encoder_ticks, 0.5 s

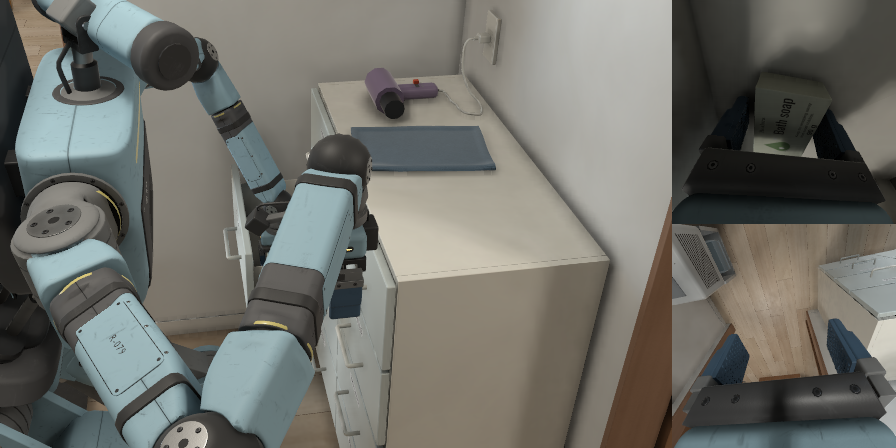R joints 101 71 -79 134 -72 103 -114, 380 -330 1082, 0 0 -100, 0 100 0, 94. L joints 58 61 -122 82 75 -30 -55, 403 547 482, 0 0 -100, 100 1 0, 76. Torso joints 214. Camera 216 -1152 1729, 16 82 -55, 98 -18 2
3193,2857,1152,3576,1225,3216,746,94,2711,2738,662,2977,2900,1709,1421,76,214

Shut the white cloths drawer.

3191,2858,1151,3578,1223,3213,746,94,2769,2795,653,3059,2875,1664,1436,80,216
